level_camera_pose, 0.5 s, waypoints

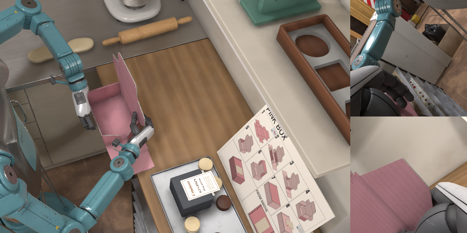R -59 1342 903, -28 6 96, 96 -4 29, 0, tips 16 38 124, 22 49 125, 2 49 125. L -240 1384 901, 20 98 5, -27 0 96, 50, tips 15 -14 124, 21 -79 125, 4 -80 125. Base. Camera 2353, 5 83 56, 100 -6 0
R485836476472506596596496529000t500500500i500500500m500500500 L440846475520598505473500596050t500500500i500500500m500500500 B500500500

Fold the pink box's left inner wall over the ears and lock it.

R485836476472507596596496529000t501527488i497481491m503491495 L442846476520598505473500596050
